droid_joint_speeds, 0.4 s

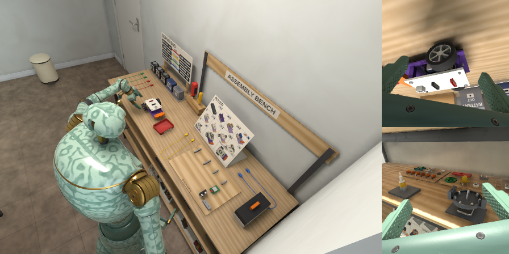R joints -19 39 -58 83 35 79 113, 207 -217 733, 96 26 -7, 27 -94 19, 110. L joints 46 57 -31 73 -125 81 108, 578 463 945, 45 -26 -85, 70 69 16, 110. Torso joints 353. Base. Camera -137 -572 2033, 55 40 -74, 66 -74 9

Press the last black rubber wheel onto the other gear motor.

[0.00, 0.00, 0.00, 0.00, 0.00, 0.00, 0.00, 0.00, 0.30, -0.03, -0.29, -0.09, -0.14, 0.14, -0.64, 0.00, 0.000, 0.000, 0.000, 0.000]
